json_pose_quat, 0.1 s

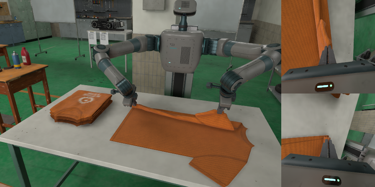R 473 -231 44, -69 0 -72, -72 0 69, 4. L 543 278 112, -50 0 -86, -86 0 50, 3. Base. Camera 1552 116 627, -88 -25 -41, -28 96 1
{"right": {"position": [0.473, -0.231, 0.044], "rotation": [0.264, 0.656, -0.657, -0.261], "gripper": 0.004}, "left": {"position": [0.543, 0.278, 0.112], "rotation": [0.184, 0.682, -0.684, -0.185], "gripper": 0.003}, "base": [0.000, 0.000, 0.000]}

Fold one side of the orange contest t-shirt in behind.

{"right": {"position": [0.466, -0.231, 0.049], "rotation": [0.245, 0.663, -0.663, -0.246], "gripper": 0.000}, "left": {"position": [0.510, 0.280, 0.140], "rotation": [0.151, 0.690, -0.691, -0.153], "gripper": 0.001}}
